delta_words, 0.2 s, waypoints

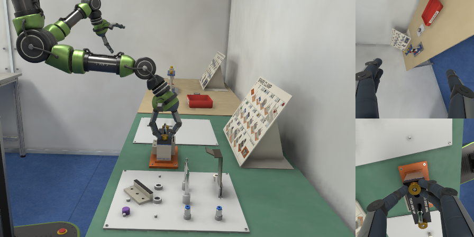R -32 370 1065, 0 100 0, -99 0 10, 20, tips 0 -21 146, 12 16 148, -12 16 147. L -334 93 1835, 55 50 67, -32 87 -38, 126, tips 0 75 145, 12 -74 147, -12 -74 147. Base. Camera 1282, 1 28 96, 100 -4 0

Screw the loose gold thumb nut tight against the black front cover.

R down 2 cw 6 close 17t500514495i500491496m500493497 L right 0 B500500500
